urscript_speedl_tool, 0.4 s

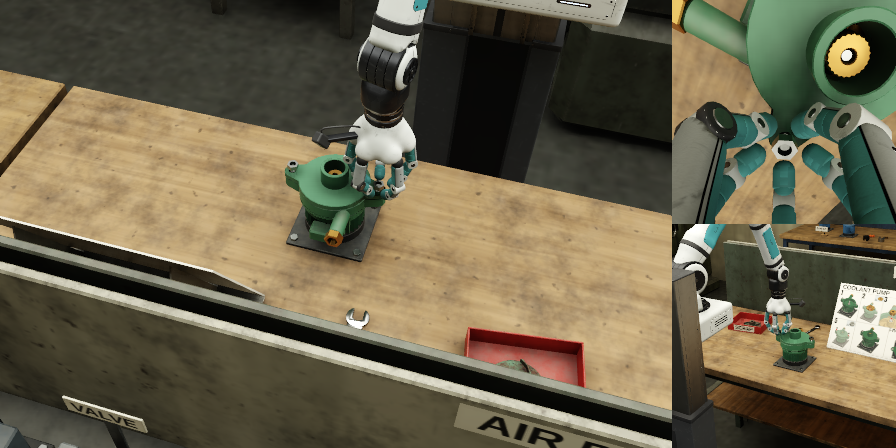R 78 954 900, 0 100 0, 67 0 75, 29, tips 0 -22 147, 21 -7 146, 13 18 146, -13 18 147, -21 -7 146. Base. Camera 1090, 1 76 65, 100 -1 0

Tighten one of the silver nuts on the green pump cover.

speedl(in_tool([-0.001, 0.000, -0.001, 0.00, 0.00, 0.04]), a=5)
rq_move(221)
set_thumb([0.000, 0.014, -0.001])
set_index([-0.011, 0.002, -0.001])
set_middle([-0.006, -0.009, -0.001])
set_ring([0.008, -0.010, 0.000])
set_little([0.009, 0.005, 0.000])
set_base([0.000, 0.000, 0.000])
